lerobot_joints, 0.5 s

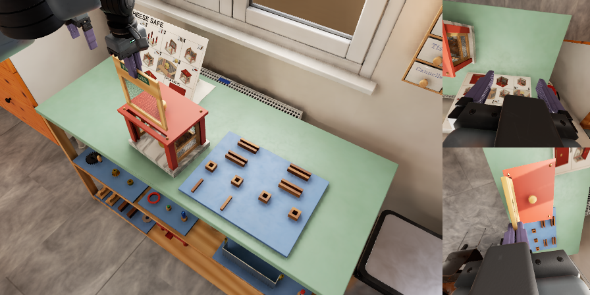R joints 97 27 -115 133 -70 -10 109, 296 -117 401, 0 0 -100, 99 -12 0, 7. L joints 84 47 -113 111 -66 -14 -34, 395 239 320, -1 0 -100, 12 99 0, 93. Torso joints 784. Base. Camera -177 -714 978, 52 34 -79, 55 -84 0
{"right_j1.pos": 96.7, "right_j2.pos": 26.9, "right_j3.pos": -115.2, "right_j4.pos": 132.7, "right_j5.pos": -69.7, "right_j6.pos": -10.2, "right_j7.pos": 109.3, "right_grip.pos": 8, "left_j1.pos": 83.5, "left_j2.pos": 46.6, "left_j3.pos": -113.0, "left_j4.pos": 111.0, "left_j5.pos": -65.7, "left_j6.pos": -13.7, "left_j7.pos": -34.3, "left_grip.pos": 99, "t1.pos": 784.3, "forward.pos": 0.0, "left.pos": 0.0, "turn_left.pos": 0.0}

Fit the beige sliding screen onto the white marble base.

{"right_j1.pos": 94.8, "right_j2.pos": 24.6, "right_j3.pos": -115.4, "right_j4.pos": 130.9, "right_j5.pos": -69.2, "right_j6.pos": -11.7, "right_j7.pos": 109.8, "right_grip.pos": 0, "left_j1.pos": 83.5, "left_j2.pos": 46.6, "left_j3.pos": -113.0, "left_j4.pos": 111.0, "left_j5.pos": -65.7, "left_j6.pos": -13.7, "left_j7.pos": -34.3, "left_grip.pos": 99, "t1.pos": 784.3, "forward.pos": 0.0, "left.pos": 0.1, "turn_left.pos": 0.0}
